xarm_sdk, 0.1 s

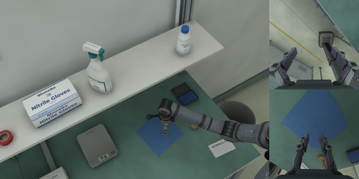R 532 -363 68, -1 0 -100, 22 -98 -1, 35. L 402 337 469, 0 0 -100, 0 -100 0, 106. Camera 420 350 1469, 20 -54 -82, -96 -27 -6
right.set_servo_cartesian([532.3, -363.4, 67.9, -179.7, 0.3, 12.8])
right.set_gripper_position(278)
left.set_servo_cartesian([402.1, 337.3, 468.8, -179.9, 0.1, 0.0])
left.set_gripper_position(850)

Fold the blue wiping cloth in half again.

right.set_servo_cartesian([555.4, -345.6, 77.8, -180.0, -0.1, -6.2])
right.set_gripper_position(247)
left.set_servo_cartesian([402.2, 337.2, 468.7, -180.0, 0.1, 0.0])
